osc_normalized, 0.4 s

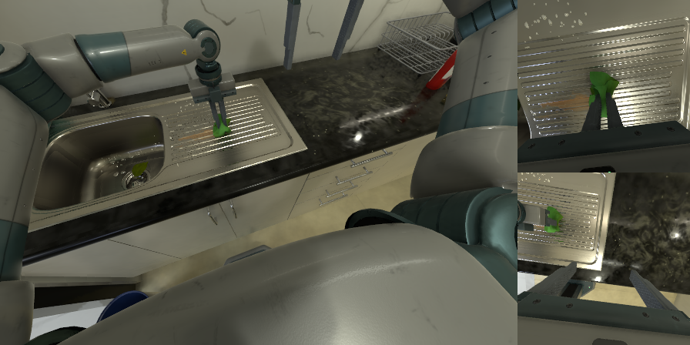R 515 -313 246, 0 0 -100, 0 -100 0, 128. L 622 -62 15, 0 0 -100, 1 -100 0, 12. Camera 120 -26 461, 49 -18 -85, -34 -94 0

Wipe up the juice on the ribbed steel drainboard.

[0.001, 0.004, 0.001, 0.000, 0.000, 0.001, -1.00, 0.005, 0.202, 0.001, 0.000, 0.000, 0.001, 0.91]
